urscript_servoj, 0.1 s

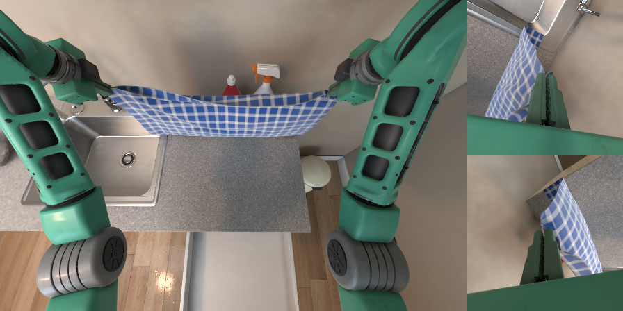R joints 3 8 66 58 127 141 48, 586 -266 480, 40 0 -92, -88 27 -38, 3. L joints 12 10 67 54 133 138 44, 590 338 480, 41 0 -91, 88 26 39, 3. Torso joints 488. Base. Head 0 69. Camera 256 0 854, 36 0 -93, 0 -100 0
servoj([0.0609, 0.1469, 1.1585, 1.0132, 2.2103, 2.4617, 0.8379]) # right
rq_move(249) # right
servoj([0.2051, 0.1767, 1.1656, 0.9496, 2.3164, 2.4037, 0.7600]) # left
rq_move(248) # left
set_torso([0.488])
set_base([0.000, 0.000, 0.0000])
set_head([-0.0016, 1.2005])

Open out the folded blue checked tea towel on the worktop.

servoj([0.0623, -0.0125, 1.1970, 1.0998, 2.1809, 2.4966, 0.8084]) # right
rq_move(241) # right
servoj([0.2124, 0.0259, 1.2126, 1.0152, 2.2727, 2.4502, 0.7127]) # left
rq_move(241) # left
set_base([0.000, 0.000, -0.0001])
